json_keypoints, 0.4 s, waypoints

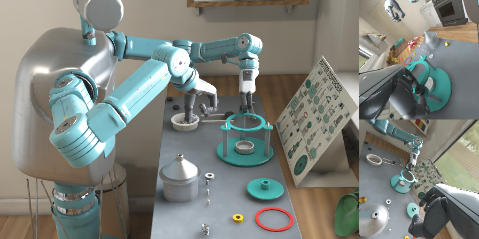R 450 -291 273, 0 0 -100, 77 64 0, 13, tips 17 27 106, 17 67 108, 6 43 74. L 599 59 130, 0 1 -100, 4 100 1, 15, tips 17 -25 107, 17 -67 108, 6 -44 65. Base. Camera 437 -1473 865, -3 89 -45, 100 2 -3
{"right": {"points": [449.9, -291.5, 392.5, 437.2, -302.1, 272.5, 462.9, -280.7, 272.5], "thumb": [17.1, 26.8, 106.3], "index": [17.2, 67.0, 108.1], "middle": [6.4, 43.5, 74.2]}, "left": {"points": [599.5, 57.5, 249.9, 600.1, 76.7, 130.2, 598.9, 41.5, 129.7], "thumb": [16.6, -25.3, 107.5], "index": [17.5, -67.3, 108.1], "middle": [6.4, -43.9, 65.5]}, "base": [0.0, 0.0, 0.000]}

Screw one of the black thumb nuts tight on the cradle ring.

{"right": {"points": [450.0, -291.0, 392.4, 437.5, -301.4, 272.4, 462.7, -280.4, 272.5], "thumb": [17.0, 27.2, 106.3], "index": [17.1, 66.9, 108.0], "middle": [6.3, 43.5, 74.4]}, "left": {"points": [597.9, 62.0, 250.1, 584.1, 75.4, 130.2, 612.4, 50.7, 130.1], "thumb": [16.6, -23.8, 106.2], "index": [17.5, -69.8, 108.1], "middle": [6.4, -43.7, 73.5]}, "base": [0.0, 0.3, 0.001]}
